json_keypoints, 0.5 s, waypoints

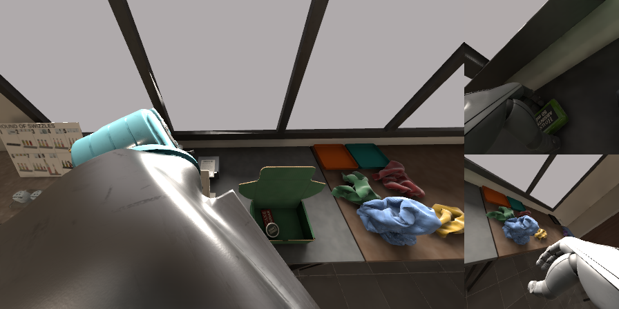R 422 -256 1113, 9 0 -100, 100 -1 9, 32, tips 15 23 124, 21 70 125, 4 70 125. L 133 741 866, 0 -1 -100, -25 -97 1, 67, tips 16 -6 124, 21 -89 126, 4 -87 126. Base. Head 57 49. Camera 59 66 1598, 36 55 -75, 84 -54 0
{"right": {"points": [411.4, -255.6, 1232.1, 396.6, -255.6, 1110.3, 448.1, -256.0, 1114.9], "thumb": [15.0, 23.3, 124.1], "index": [21.4, 70.1, 125.0], "middle": [4.2, 69.9, 125.1]}, "left": {"points": [133.1, 741.5, 986.1, 122.2, 698.7, 866.4, 144.0, 782.8, 865.9], "thumb": [15.6, -6.2, 124.5], "index": [21.1, -89.1, 125.8], "middle": [3.8, -87.1, 125.7]}, "base": [0.0, 0.0, 0.000], "head": [0.999, 0.850]}

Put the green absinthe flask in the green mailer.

{"right": {"points": [411.4, -255.6, 1232.1, 396.6, -255.5, 1110.3, 447.9, -255.9, 1114.9], "thumb": [14.9, 22.9, 124.9], "index": [21.1, 69.3, 125.1], "middle": [4.0, 69.7, 125.5]}, "left": {"points": [133.2, 741.5, 986.3, 124.0, 705.5, 866.5, 142.3, 776.1, 866.1], "thumb": [15.3, -13.6, 124.5], "index": [21.0, -84.4, 125.8], "middle": [3.9, -77.1, 125.7]}}
